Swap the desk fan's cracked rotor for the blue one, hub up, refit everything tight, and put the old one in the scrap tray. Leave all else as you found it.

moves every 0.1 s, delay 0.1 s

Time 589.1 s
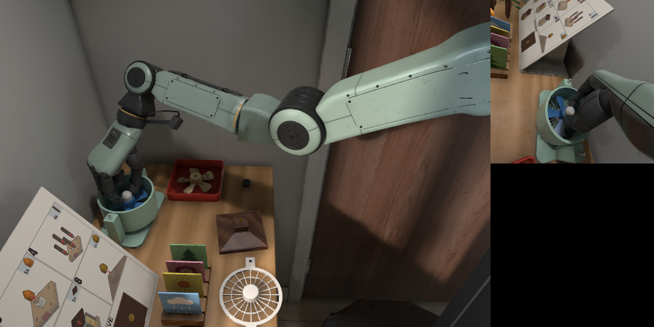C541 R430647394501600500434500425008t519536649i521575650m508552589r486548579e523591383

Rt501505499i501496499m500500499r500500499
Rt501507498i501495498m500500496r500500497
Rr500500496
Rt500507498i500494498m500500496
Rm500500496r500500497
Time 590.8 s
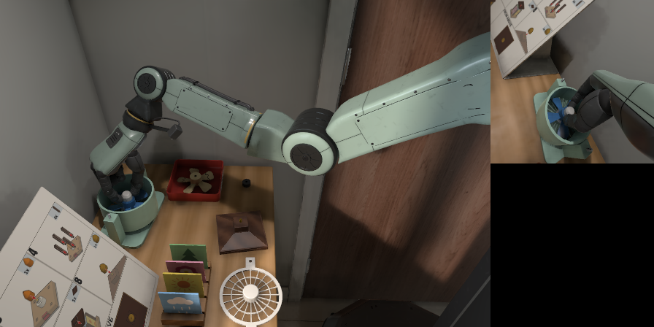C541 R430647394501600499413500451008t519537649i521573650m508553578r486550569e530602378

R500500500501520500500
R500500500501521500500
R500500500500523500500
R501500500500524500500
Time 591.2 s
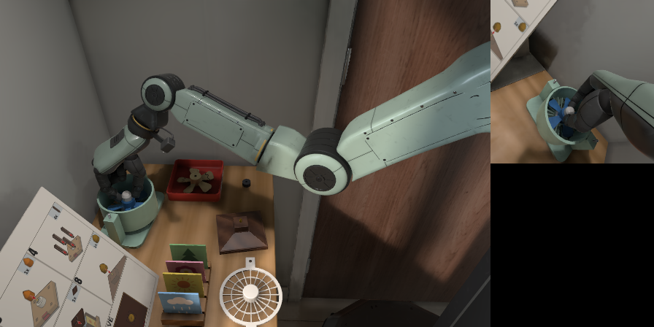C541 R430647394501600499403501478008t519537649i521573650m508553578r486550569e534607374

R500500500500524500500
R500500500500524500500
R500500500501524500500
R500500500501525500500
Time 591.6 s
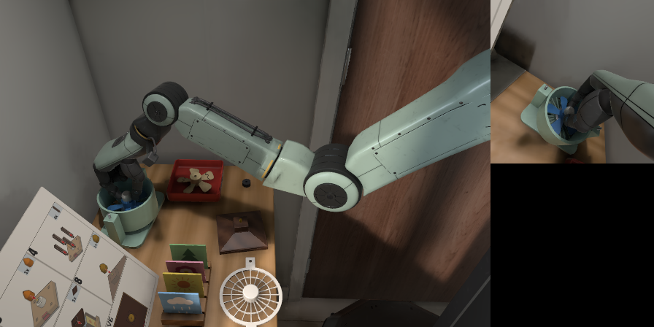C541 R430647394500600498401500515007t519537649i521574650m508553578r486550569e538612368

R500500499500525500500
R500500499500525500500
R500500500500525500500
R500500500500524500500
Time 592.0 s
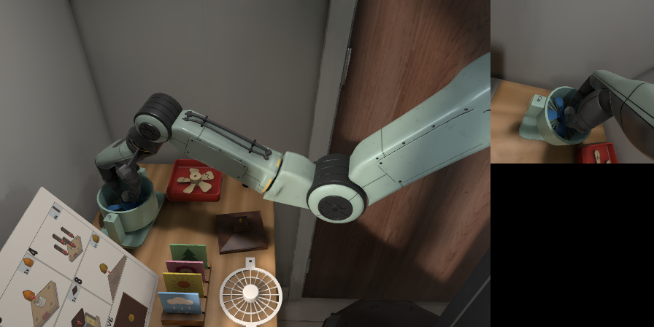C541 R429647393499600498414500552007t519537649i521573650m508553578r486550569e538613363

R500500499500524499500
R500500499500523499500
R500500500500522500500
R500500500500521500500
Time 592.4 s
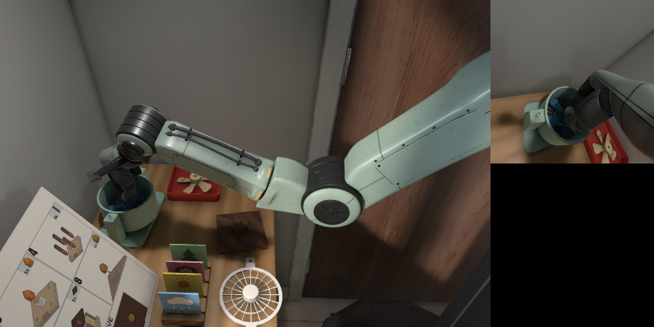C541 R429647393498600498438501579008t519537649i521573650m508553578r486550569e534611359

R500500499500520499500
R500500499500519499500
R500500500500517500500
R500499500500515500500
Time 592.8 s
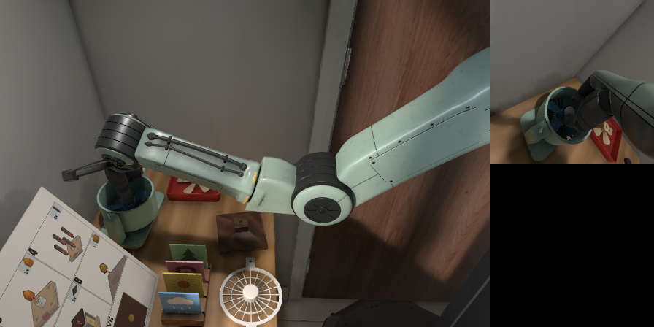C541 R429647393497600498465501594008t519537649i521573650m508553578r486550569e529607357

R500500499500513499500
R500500500500511499500
R500499500500508500500
R500499499500504500500
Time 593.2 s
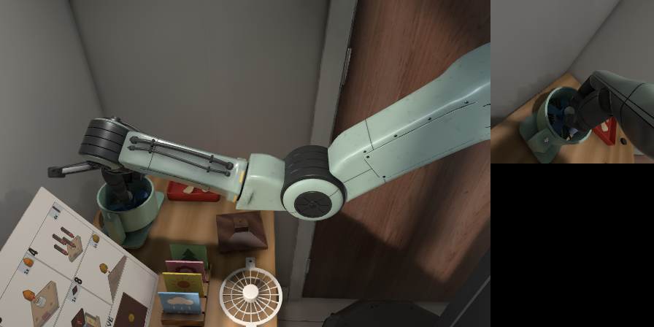C541 R429647393497600499483501599008t519537649i521573650m508553578r486550569e524603355

hold
R500500500t503507498r500501500
hold
Rt501504499i500496499
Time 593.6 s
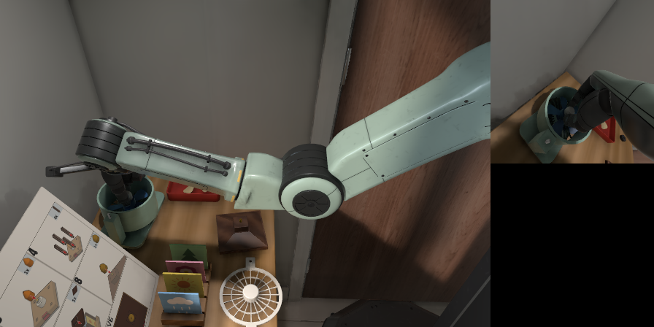C541 R429647393497600499485501599007t519537649i521574650m508553578r486551569e524602355

Rt499500500i500499500r500499500
Rt499499500i500501500
hold
Rt500499500i500501500
Rt500499500i500501500
Rt500496500i499505500
Ri499506499m500498504r500499505
Ri499504500m500498505r500499507
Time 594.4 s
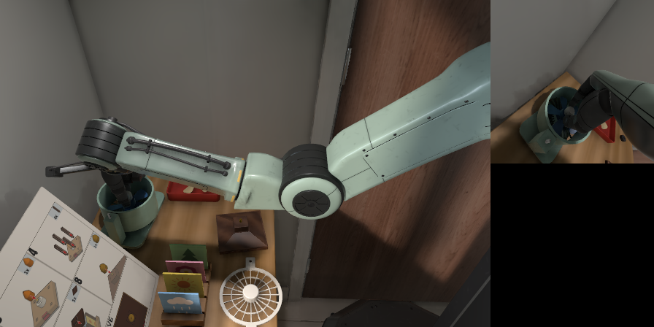C541 R429647393497600499485501599012t519534649i521577651m508553578r486550569e524602355

Rt501500500i500501500m500498505r500499507
Rm500499504r500500505
Rm500500503r500500503
Rm500500503r500500502
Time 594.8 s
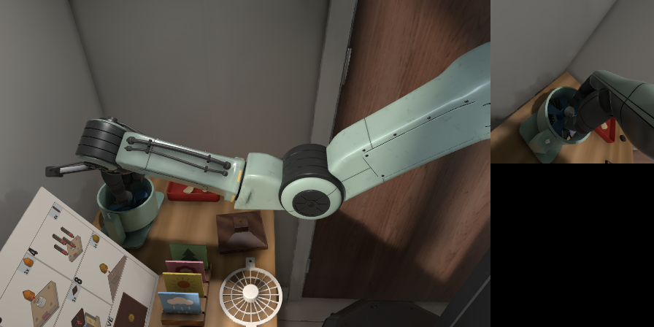C541 R429647393497600499485501599015t519532649i520581650m508551584r486549577e524602355

Rm500500503
Rm500501502r500500501
R500500500500497500500m500501502
R500500500500490500500
R500500500501483500500m499501502
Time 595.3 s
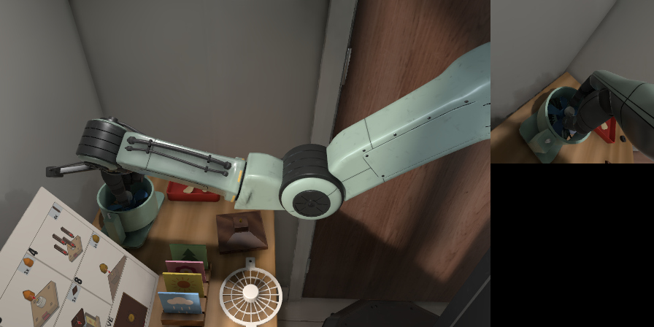C541 R429647393497600499483501599015t520532649i520581650m508551588r486549580e524602355

R500500500501479500500
R500500500500475500500
R500500500500471501500
R500500501500469501500
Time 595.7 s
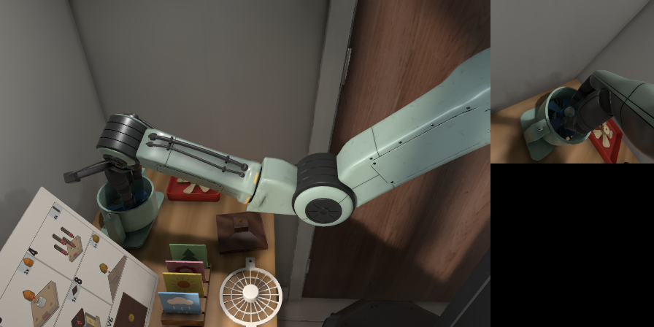C541 R429647393498600499453500588015t520532649i520581650m508552590r486549580e531609357

R500500501500467501500
R500501500500466501500
R500501500500467500500
R500501500500467500500
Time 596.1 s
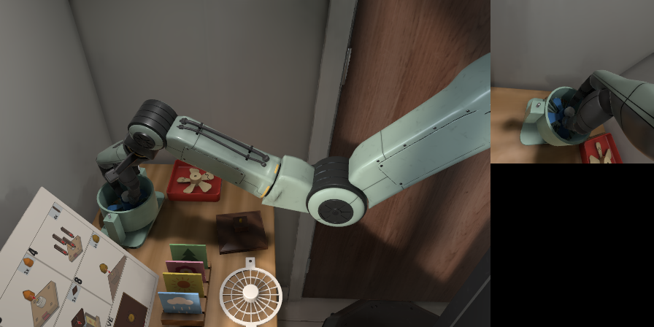C541 R429648393498600499416499555015t520532649i520581650m508552590r486549580e538614362

R500500500499467501500
R500499501499468501500
R500499501500467500500
R500500501500466500500
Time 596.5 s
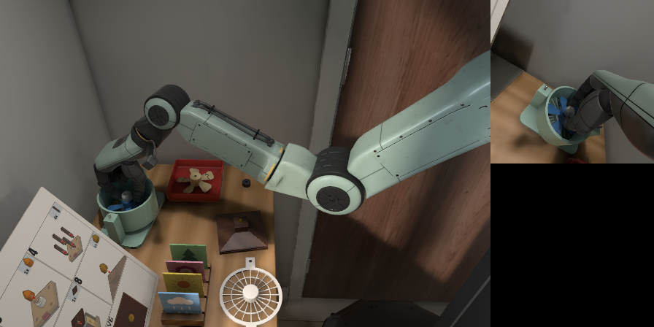C541 R429648394499600499400499508015t520532649i520581650m508552590r486549580e538613368

R500500501499467500500
R500500500499468500500
R500499500499470500500
R500499500499473500500
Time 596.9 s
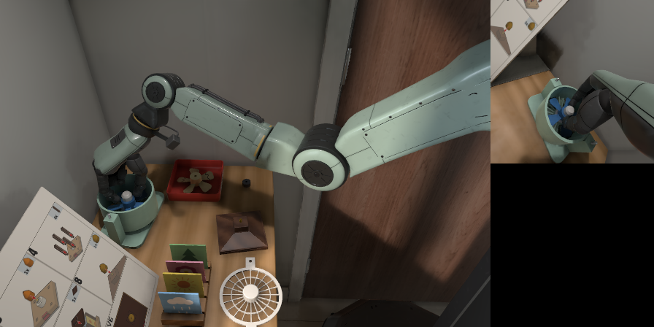C541 R430648394499600499409499458015t520532649i520581650m508552590r486549580e532605377

R500499500500477499500
R500499500500481498500
R500499500500487498500
hold
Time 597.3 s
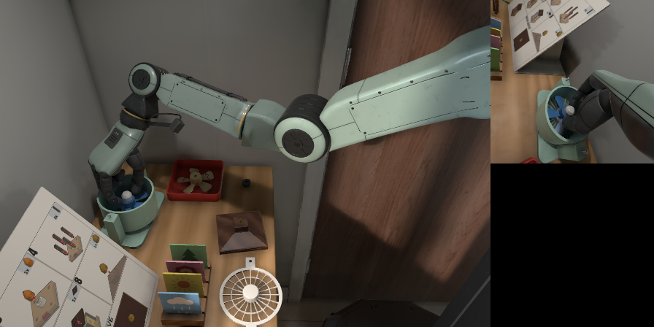C541 R429648395501600499430500428015t520532649i520581650m508552590r486549580e524593383

hold
hold
Rt500501500i500498500
R500501499t500504500i500495500
R500501498t500505500i501494500
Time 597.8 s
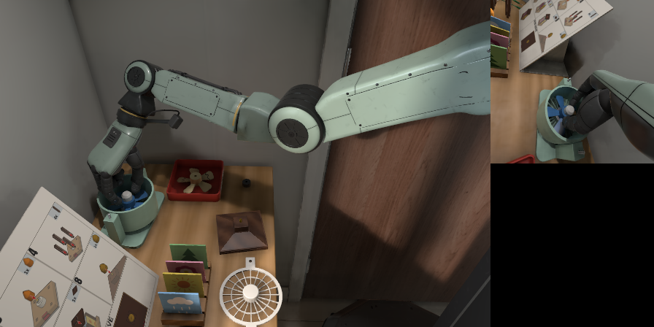C541 R430647395501600499434501425015t520532649i521580650m508552590r486549580e522590384

Rt500505500i501493500
Rt500505500i501493500
Rt500502499i500496499
Rt500506498i500493497m500500497r500500498
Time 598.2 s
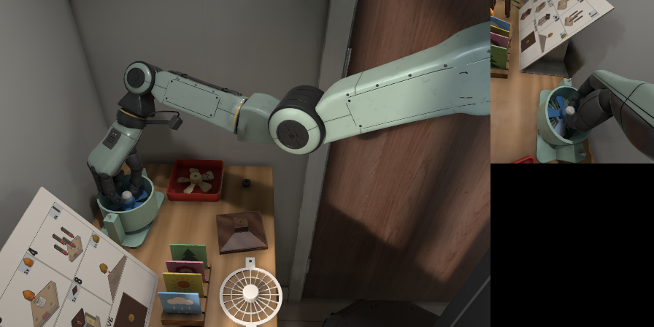C541 R429648394501600499434501425008t520536649i521575651m508552590r486549580e522591383

R500500500t501507498i501493497m501499496r500500496
Rt501508498i501492498
Rm500500496r500500496
R500499500500504500500m500500496r500500497
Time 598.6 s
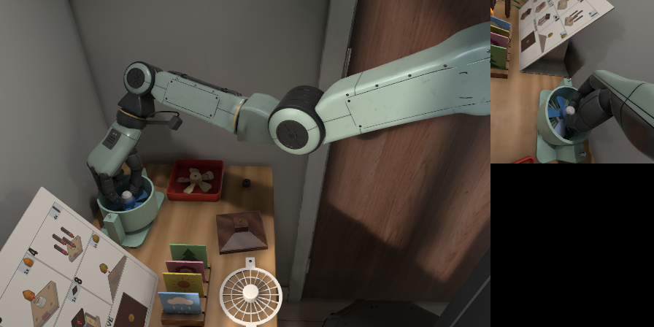C541 R429648394502600499434501425007t519537649i521574650m508552586r486549576e522591383

R500499500500509500500m500500496r500500497
R500499500500512500500m500500496r500501497
R500500500500513500500
R500500500500515500500m500501497r500501497
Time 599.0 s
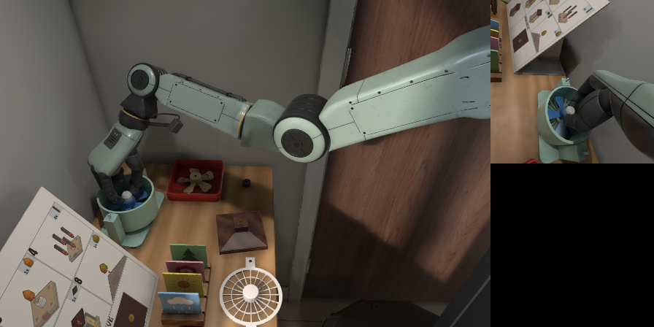C541 R429648394502600499425501433007t519537649i521574651m508552582r486549572e525595382

R500499500500517500500
R500500500500519500500
R500500500501520500500
R500499500501521500500
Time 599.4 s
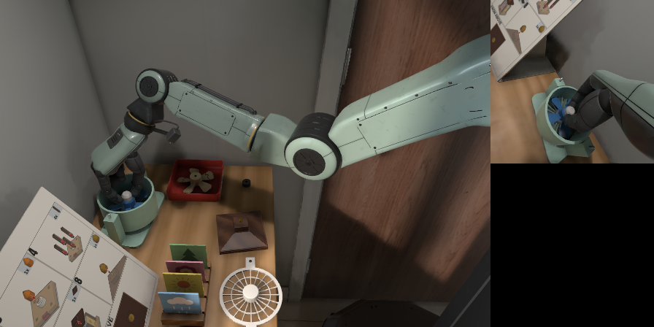C541 R430648394502600498411501455008t519537649i521574651m508553579r486550569e531603378

R500500500500522500500
R500500500500523500500
R500499500501524500500
R500500499501524500500
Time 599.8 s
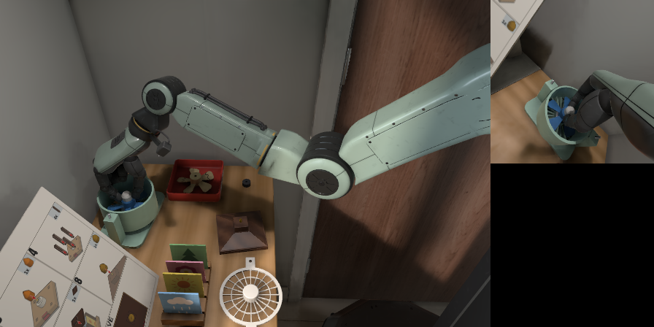C541 R430648394501600498401501488008t520536649i521574651m508553579r486550569e535609372

R500500500500524500500
R500500500500525500500
R500499500500525500500
R500499499500525500500
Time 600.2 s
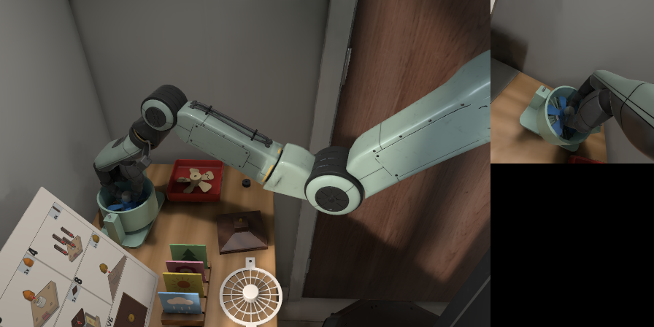C541 R429648394500600498403501525008t519536649i521574650m508553579r486550569e538613366

R500500499501525500500
R500500500501525500500
R500499500500524499500
R500499499500523499500
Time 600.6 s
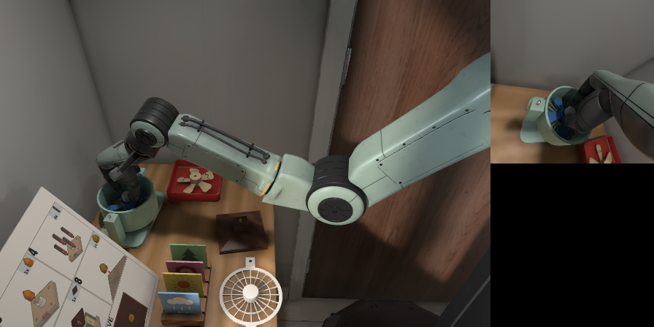C541 R429648393499600498420500560008t519536649i521574650m508553579r486550569e537613361

R500500499500522500500
R500499499500521500500
R500499500500521499500
R499500500500519499500
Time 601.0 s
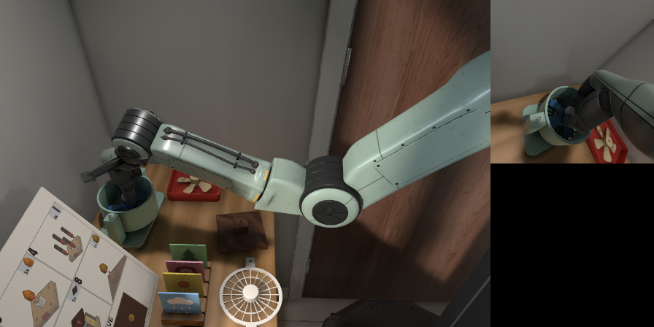C541 R429648393497600497449501586008t519536649i521574651m508553579r486550569e531609357

R500500500500518500500
R500499500500516500500
R499499499500514499500
R499499499500512499500
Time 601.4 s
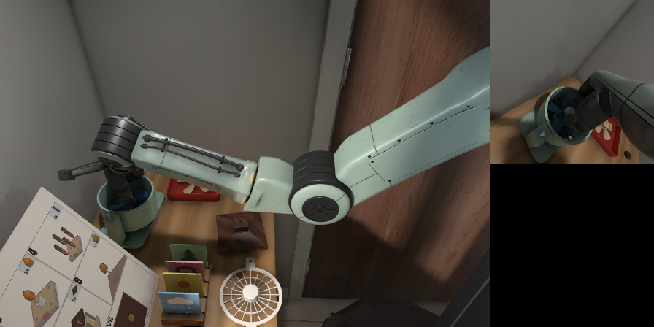C541 R429648393497600498471501596008t519536649i521573650m508553579r486550569e527606356

R500499500500510499500
R500499500500506500500
hold
hold
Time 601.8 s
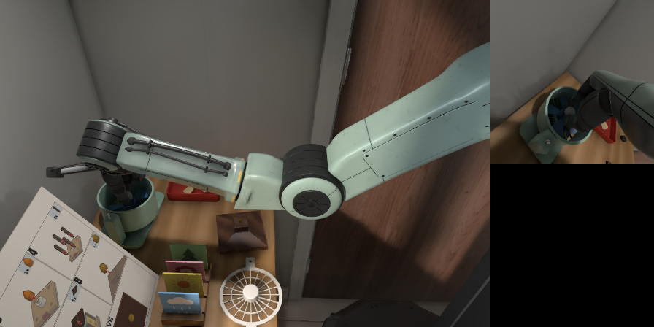C541 R429648393497600499485501599008t518536649i521573651m508553579r486550569e524602355

Rt503506499i501495499r500501500
Rt501502500i500498500r500501500
Rt500499500i500501500r500499500
Rr500499500
Rt500499500
Ri500501500
Rt500497500i499503500
Rt500496500i499506500m500500502r500499503
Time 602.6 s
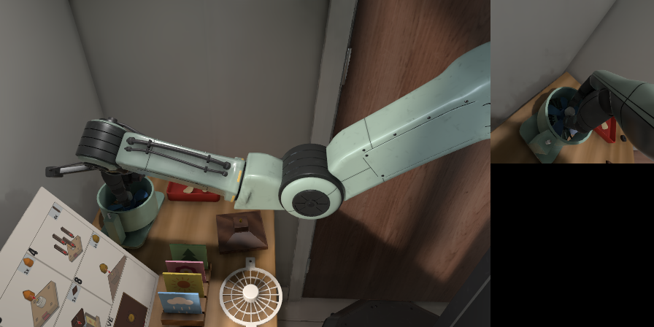C541 R428648393497600499485501599011t518534649i521575651m508553579r486550569e524602355

Rt501497500r500499506
Rt501500500m500497505r500499507
Rm500497505r500500506
Ri500500499m500498505r500500504
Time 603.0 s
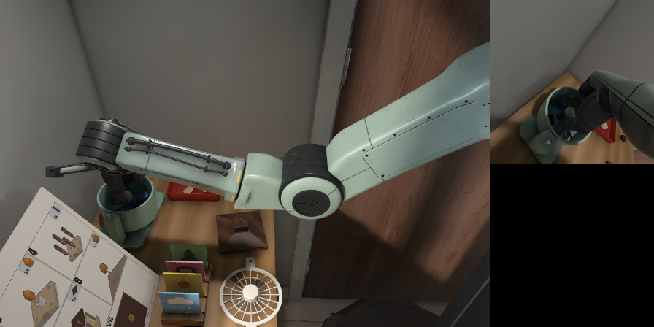C541 R428648393497600499485501599015t519531649i520581651m508551583r486548576e524602355

Rr500500503
Rm500501502
Rm500501502
hold
Ri500499500m499501502
R500500500500499500500
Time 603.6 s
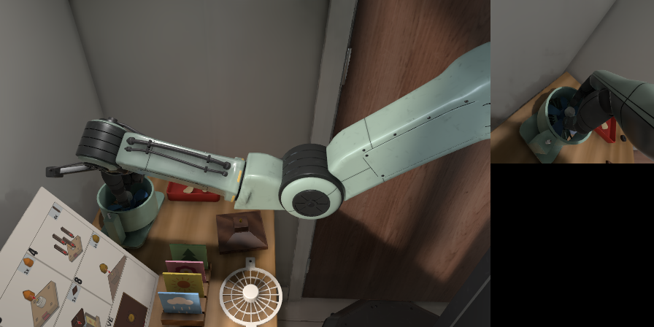C541 R429648393497600499485501599015t519532649i520581650m508551588r486548580e524602355

R500500500500493500500m500501501
R501500500500486500500m500501501
R501500500500480500500m500501501
R500500500500476500500
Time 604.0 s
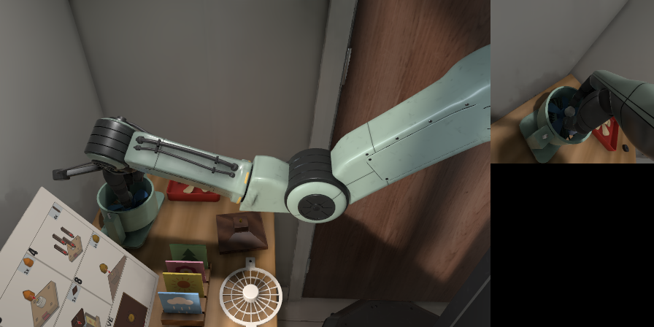C541 R429648393497600498470501596015t519532649i520580650m508552589r486548580e526605356

R500500500500472501500
R500500500501470501500
R500500500501468501500
R500500500500466501500
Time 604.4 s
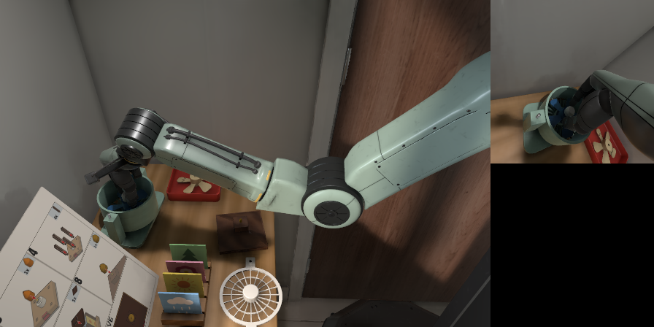C541 R429648393498600499433500574015t519532649i520580650m508552589r486548580e534611359

R500500500500467500500
R500501500500468500500
R499500500499467501500
R500500500499467501500
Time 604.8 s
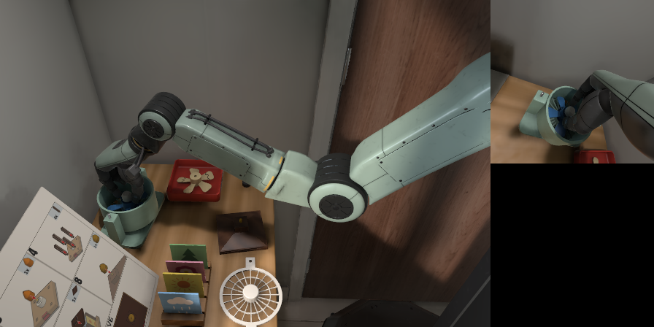C541 R430648393499600499405499531015t519532649i520580650m508552589r486548580e539614364

R500499501500467500500
R501500501500467500500
R501500501499467500500
R501500500499467500500
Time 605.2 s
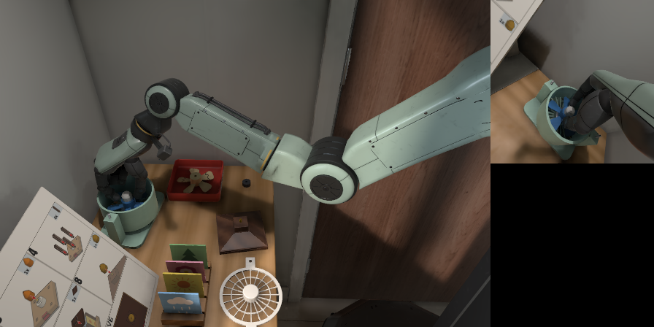C541 R430648394499600500402499480015t519532649i520580650m508552589r486548580e537610372

R500499500499469500500
R500499500499472500500
R500499500500475499500
R500499500500479498500
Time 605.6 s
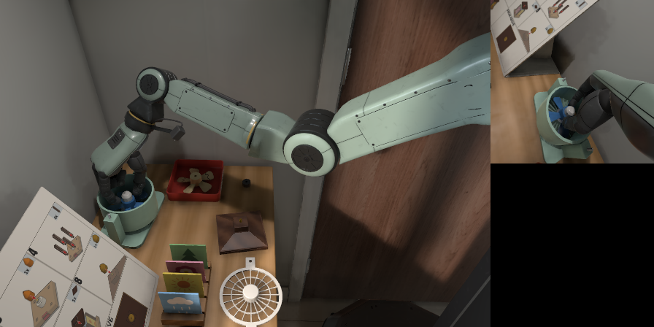C541 R430648394499600499421499439015t519532649i520580650m508552589r486548580e529601379

R500499499500485498500
R500499499500493499500
hold
R500500500500500500500
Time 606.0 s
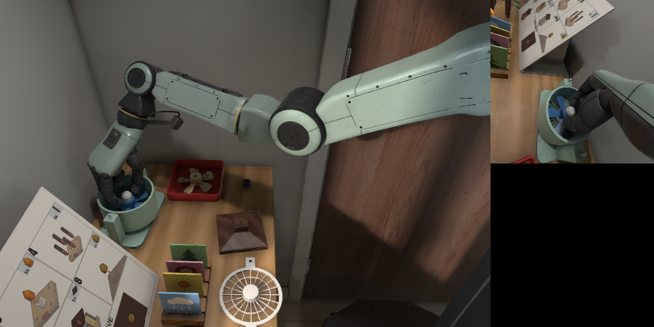C541 R430648394501600500434501425015t519532649i520580650m508552589r486548580e523591383

hold
Rt501504500i500499500
Rt500506499i500496500
R500499501t500506500
Rt500505500i500496500
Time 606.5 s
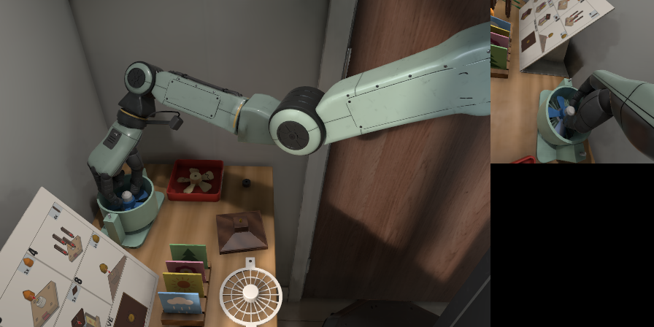C541 R430648394501600500434501425010t519536649i520578650m508552589r486548580e523591383

Rt500499500i500496500
Rt500501500i500499500
Rt501505498i501495498m500500498r500500498
Rt501507498i501494498m500500496r500500496
R500500500t501508498
R500500500500501500500t500507499m500500496r500500496
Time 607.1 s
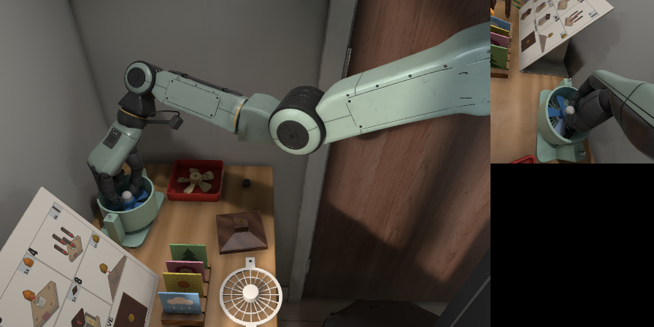C541 R430648395501600500434501425007t520538648i521576650m508552587r486549577e523591383

R500500499500505500500m500500496r500500497
R500500499500509500500m500500496r500500497
R500500500500512500500m500500496r500501497
R500500500500514500500
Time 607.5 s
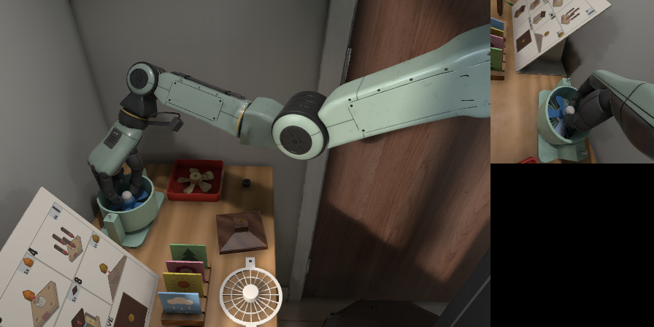C541 R430648395501600499428501430007t519538649i521575650m508552582r487549573e524594382

R500500500500516500500m500501497r500501498
R500500500500517500500
R500500500500519500500t502506498r500501498
R500500500500520500500
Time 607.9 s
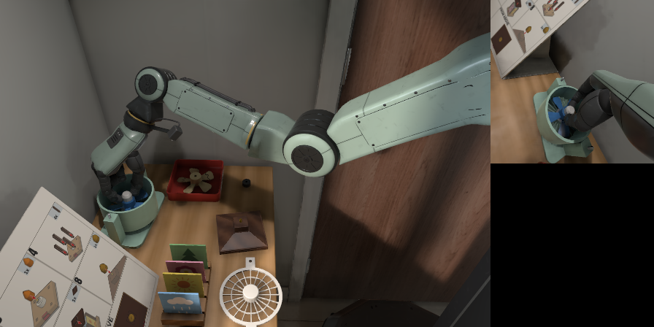C541 R430648394501600499414501450007t518538649i521575650m508553579r486550571e530601379

R500500500501521500500
R500500499501522500500
R500500499500523500500
R499500500500524500500
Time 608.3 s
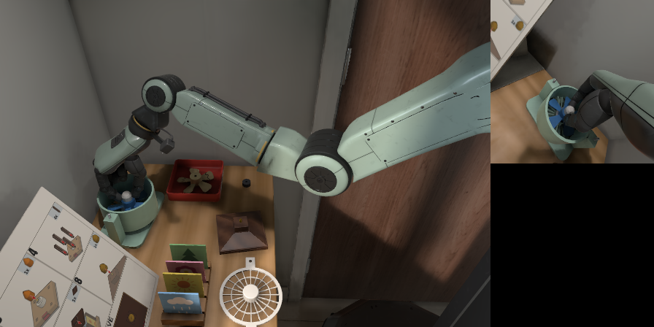C541 R430648394501600499402501480007t518538648i521575650m508553578r486551569e535608373

R499500500500524500500
R500500500500525500500
R500500499501525500500t503507498
R500500500501525500500
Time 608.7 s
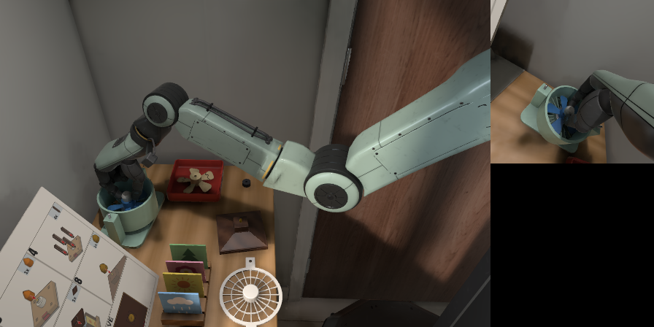C541 R430648394500600497402501518007t518538648i521575649m508553578r486551569e538613368

R500500500500525500500
R499500499500524500500
R499500500500524499500
R500499500500524499500
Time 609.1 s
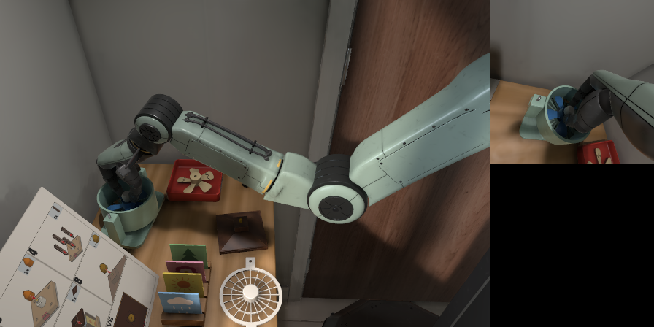C541 R430648394499600497416501554007t519538648i521574649m508553578r486551569e538614362

R500499500501524500500
R499500500501523500500
R499499500500521499500
R500499500500520499500
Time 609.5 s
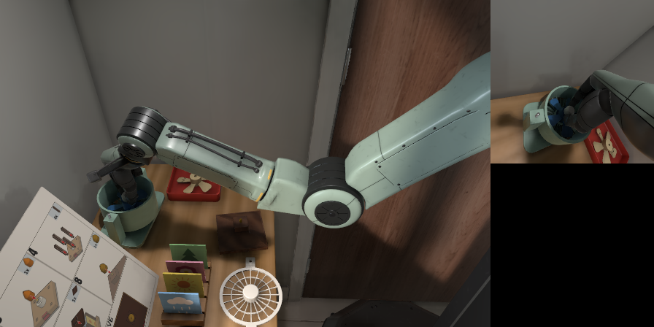C541 R429648393497600497440501580007t519537648i521574649m508553578r486551569e534611359

R500500500500519500500
R500499500500517500500
R500499500500516499500
R499499500500514499500
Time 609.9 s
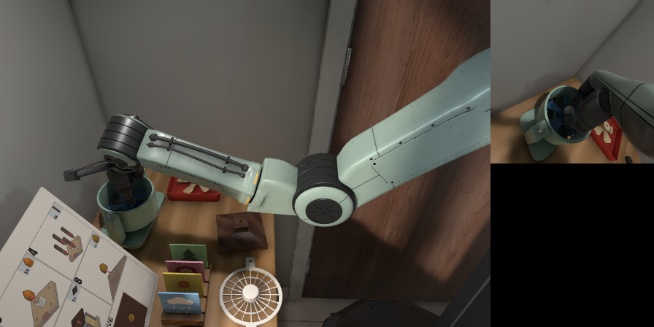C541 R429648393496600498466501594007t519538648i521574649m508553578r486551569e529607356

R499499500500512499500
R500499500500509500500
R500499500500504500500
R500499501500501499500
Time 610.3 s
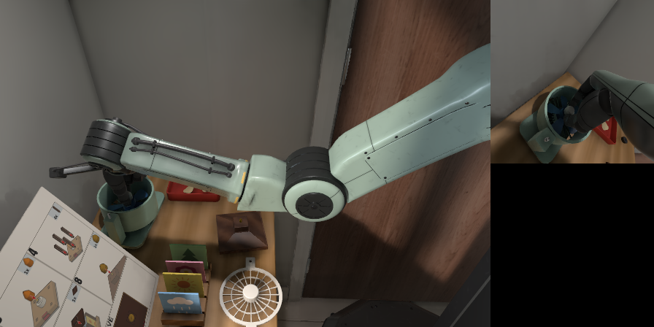C541 R429648393496600498484501599007t519538648i521574649m508553578r486551569e525603355

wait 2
Rt502505500i500498500
Rt501501500i500499500
Rt500499500i500501500
hold
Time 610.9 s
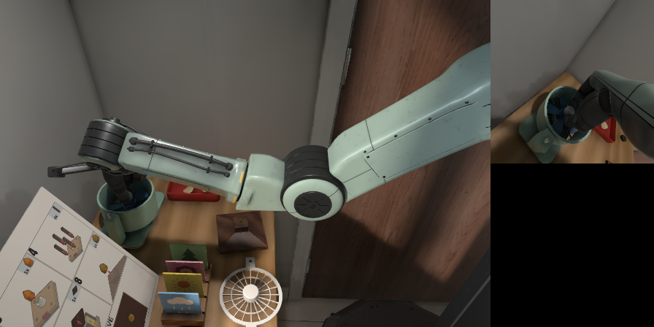C541 R429648393496600498485501599009t519536649i521575650m508553578r486551569e524603355

R500500500i500501500
Rt501500500i500502500
Rt501498500
hold
Rt500499499
Rt500499500i500501500m500499503r500499504
Rt500499500i499502500m500498505r500499506
Ri499502500m500497506r500498507
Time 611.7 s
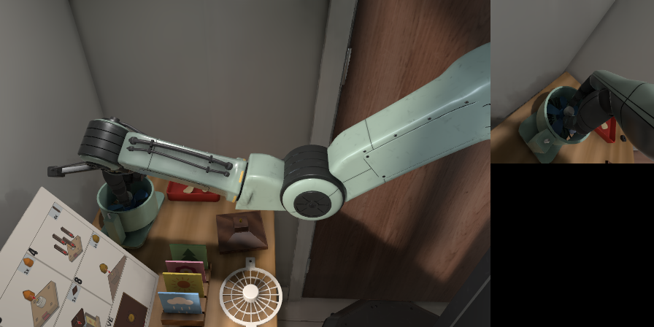C541 R429648393497600498485501599013t519533648i521578650m508553580r487550571e524603355

Rt500499500i499502500m500498505r500499506
Rm500500503r500499504
Rm500500503r500500503
R500500500500498500500m500501502
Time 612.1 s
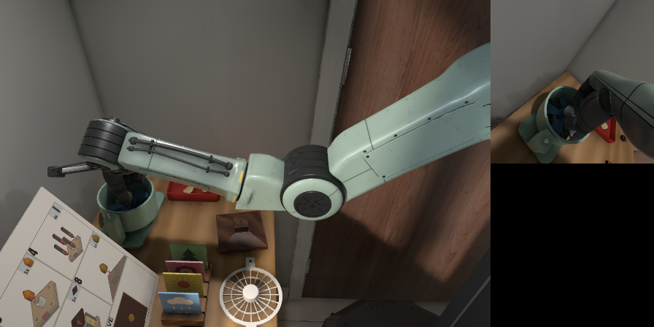C541 R429648393497600498485501599014t519532648i520580650m508550586r487548579e524603355

R500500500500492500500m500501502
R500500500500485500500
R500500500500479501500m500501502
R500500500501475501500
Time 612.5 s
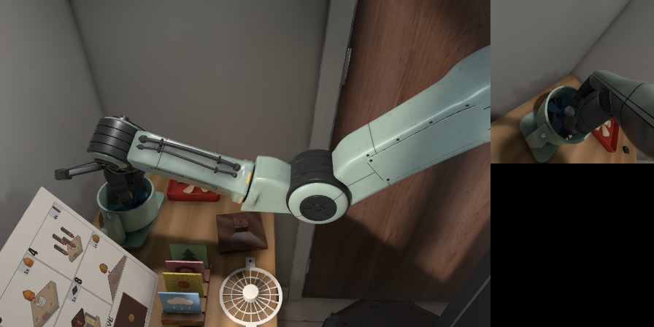C541 R429648393497600498469501595014t519532648i520581650m508551588r487548580e527605356

R500500500501472500500m499501502
R500500500500470500500
R499500500500468501500
R499500500500466501500
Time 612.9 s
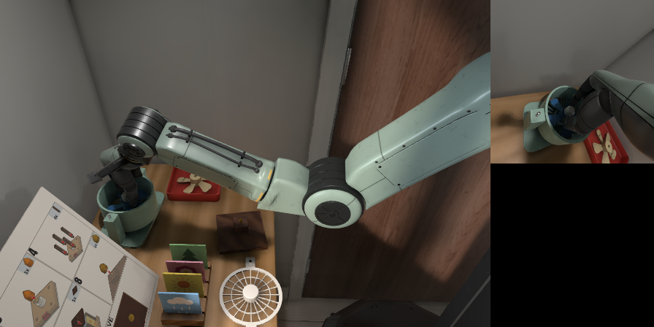C541 R429648393498600498431500572015t519532648i520581650m508552590r487548580e535612359

R500500500500466501500
R500500500500467501500
R499500500500468501500
R499500501500468500500
